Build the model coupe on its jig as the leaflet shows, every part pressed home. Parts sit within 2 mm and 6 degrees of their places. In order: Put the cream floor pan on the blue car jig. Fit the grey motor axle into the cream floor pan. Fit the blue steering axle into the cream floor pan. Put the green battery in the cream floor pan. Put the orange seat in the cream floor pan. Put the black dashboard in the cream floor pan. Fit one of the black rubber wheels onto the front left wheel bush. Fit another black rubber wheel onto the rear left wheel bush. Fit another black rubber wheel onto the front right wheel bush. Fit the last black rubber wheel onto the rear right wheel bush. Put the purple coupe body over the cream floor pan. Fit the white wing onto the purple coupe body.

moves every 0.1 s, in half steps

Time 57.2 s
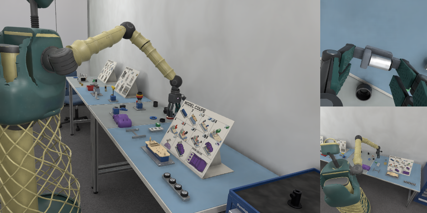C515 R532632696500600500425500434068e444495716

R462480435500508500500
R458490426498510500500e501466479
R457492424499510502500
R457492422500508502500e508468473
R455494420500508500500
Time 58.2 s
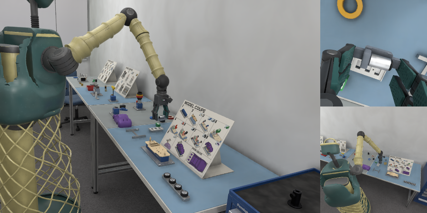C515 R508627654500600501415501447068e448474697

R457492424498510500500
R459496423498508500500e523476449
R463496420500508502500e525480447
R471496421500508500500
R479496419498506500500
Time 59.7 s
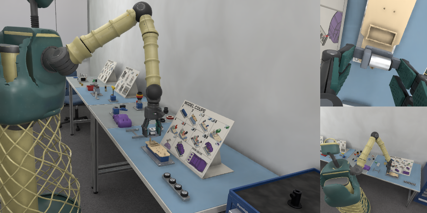C515 R498632593499600501411500455068e474471648

R499518502
hold
hold
hold
hold
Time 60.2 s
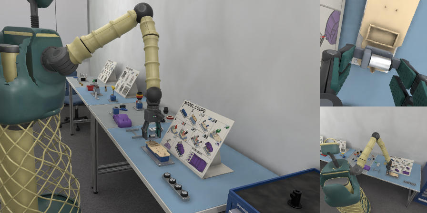C515 R498635593500600501410500455068e475472647

hold
R498502500
R498506500
R498510500
R498512500
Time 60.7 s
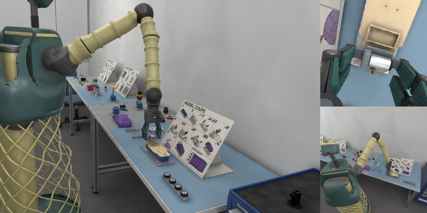C515 R498636593500600501410500455068e476473645

R498514500
R498512500
R496510501
R497506503498500500500
hold
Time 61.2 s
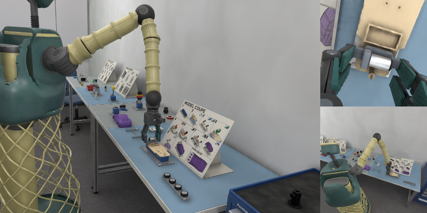C515 R497640593499600500410500456068e478474643

hold
hold
hold
hold
hold
hold
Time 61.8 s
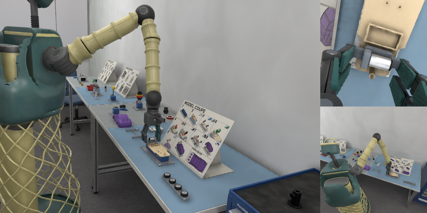C515 R497640593499600500410499456068e478474644

R500500498
R499500496502500500500
R500500498
hold
hold
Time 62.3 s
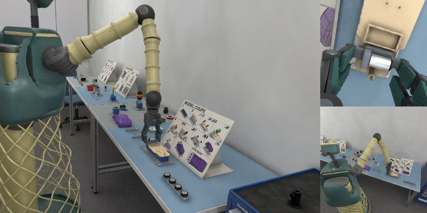C515 R497640593499600501410500456068e478474642

R500502502
hold
R500504500
R500504498
R500504498
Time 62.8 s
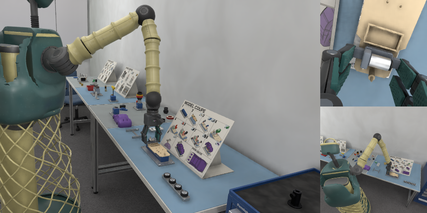C515 R497641593499600501410500455068e478475642

R500500500
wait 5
R500500498
R500502498
R498504500
R498506500
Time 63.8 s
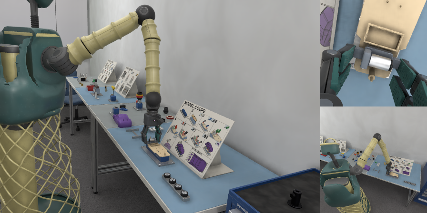C515 R497641593500600500410500455068e479475642

R498506500
hold
R498508500
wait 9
R498510499
R498512500
R498514500
hold
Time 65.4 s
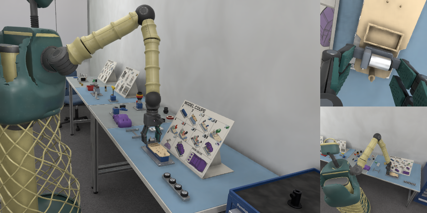C515 R497641593500600500410500455068e479475642

R498516500
hold
hold
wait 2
R498516499
hold
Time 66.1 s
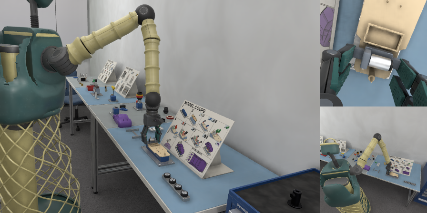C515 R497641593501600500410500455068e479475641

hold
R498516500
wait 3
R500514498
R500512498
R498508499
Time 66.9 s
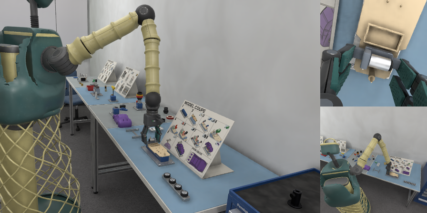C515 R497641593500600500410500455068e479475641

R498506499
R498504500
R498500500
R498498499
R498496499
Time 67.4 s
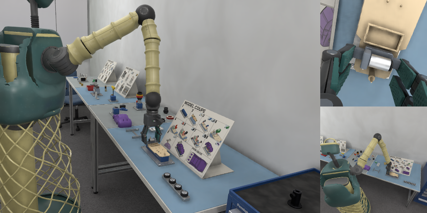C515 R497641593500600500410500455068e478475641

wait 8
R498500500
hold
hold
hold
R498498499500500500514
hold
hold
